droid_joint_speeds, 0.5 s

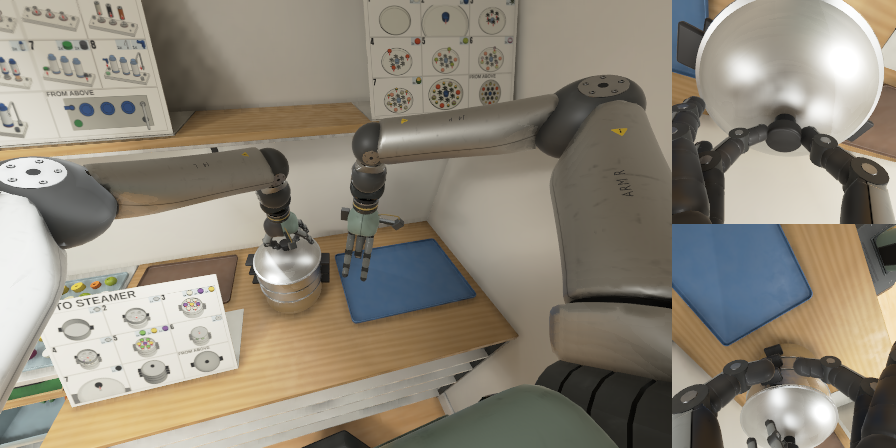R joints 119 38 -120 106 -73 18 6, 522 -219 293, 0 0 -100, -86 52 0, 15, tips 0 -17 129, 23 101 131, 0 16 131, -23 100 131. L joints 104 1 -113 70 -68 8 79, 646 -19 253, 24 0 -97, -14 99 -4, 26, tips 0 23 144, 23 -78 145, 0 -21 145, -23 -78 145. Torso joints 888. Base. Head -17 41. Camera 135 -26 763, 72 -22 -66, -30 -96 0

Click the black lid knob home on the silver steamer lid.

[0.00, 0.01, 0.00, 0.02, 0.00, -0.01, 0.01, 0.88, 0.000, 0.000, 0.000, 0.000, 0.000, 0.000, 0.000, 0.000, 0.000, 0.000, 0.000, 0.000, 0.03, 0.01, 0.02, 0.03, -0.02, 0.01, 0.01, 0.91, 0.000, 0.000, 0.000, 0.000, 0.000, 0.000, 0.000, 0.000, 0.000, 0.000, 0.000, 0.000, 0.001, 0.000, 0.000, 0.000, 0.00, 0.00]
